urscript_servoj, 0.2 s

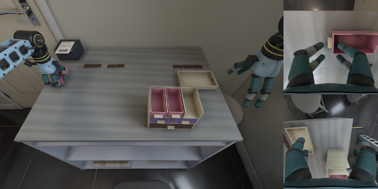R joints 88 75 -74 111 -86 103 39, 427 -344 178, 0 0 -100, -100 5 0, 112, tips 19 -71 129, 19 71 129, -19 71 129, -19 -71 129. L joints 80 45 -84 51 -95 84 6, 586 409 33, 0 0 -100, 100 0 0, 33, tips 19 24 131, 19 -25 131, -19 -24 131, -19 24 131. Torso joints 626. Base. Head 0 53. Camera 128 0 528, 60 0 -80, 0 -100 0
servoj([1.5344, 1.3134, -1.2947, 1.9328, -1.5004, 1.7953, 0.6722]) # right
rq_move(0) # right
set_thumb([0.019, -0.071, 0.129]) # right
set_index([0.019, 0.071, 0.129]) # right
set_middle([-0.019, 0.071, 0.129]) # right
set_ring([-0.019, -0.071, 0.129]) # right
servoj([1.3885, 0.7914, -1.4694, 0.8954, -1.6562, 1.4621, 0.0976]) # left
rq_move(180) # left
set_thumb([0.019, 0.024, 0.131]) # left
set_index([0.019, -0.025, 0.131]) # left
set_middle([-0.019, -0.024, 0.131]) # left
set_ring([-0.019, 0.024, 0.131]) # left
set_torso([0.626])
set_base([0.000, 0.000, 0.0000])
set_head([-0.0014, 0.9201])

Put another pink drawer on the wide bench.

set_thumb([0.019, -0.071, 0.128]) # right
set_index([0.019, 0.072, 0.128]) # right
set_middle([-0.019, 0.071, 0.128]) # right
servoj([1.4309, 0.8039, -1.4617, 0.9180, -1.6556, 1.5124, 0.1059]) # left
rq_move(181) # left
set_thumb([0.019, 0.024, 0.132]) # left
set_middle([-0.019, -0.024, 0.130]) # left
